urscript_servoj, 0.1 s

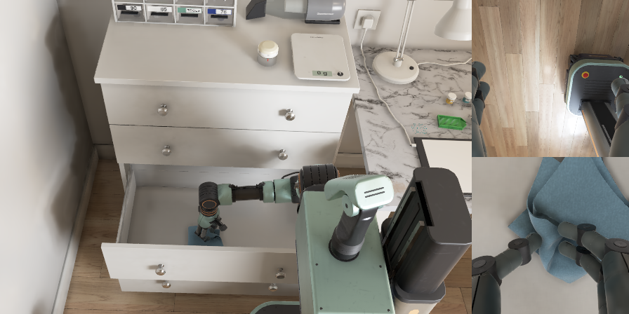R joints -10 34 97 33 -86 -45, 367 -410 370, 0 0 -100, 66 76 0, 18, tips 0 -18 145, 12 17 146, -12 17 147. L joints -3 146 114 -37 68 -76, 410 362 854, 0 0 -100, 0 -100 0, 126, tips 0 75 145, 12 -74 147, -12 -74 147. Torso joints 370. Camera 332 583 2006, -3 -64 -77, -100 -1 4
servoj([-0.1736, 0.5871, 1.6981, 0.5767, -1.5041, -0.7858]) # right
rq_move(219) # right
set_thumb([0.000, -0.018, 0.145]) # right
set_index([0.012, 0.017, 0.146]) # right
set_middle([-0.012, 0.017, 0.147]) # right
servoj([-0.0444, 2.5494, 1.9814, -0.6446, 1.1906, -1.3289]) # left
rq_move(0) # left
set_thumb([0.000, 0.075, 0.145]) # left
set_index([0.012, -0.074, 0.147]) # left
set_middle([-0.012, -0.074, 0.147]) # left
set_torso([0.370])

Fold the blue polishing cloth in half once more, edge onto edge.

servoj([-0.1762, 0.5964, 1.7107, 0.5851, -1.5114, -0.7778]) # right
rq_move(218) # right
set_thumb([0.000, -0.019, 0.145]) # right
set_index([0.012, 0.018, 0.146]) # right
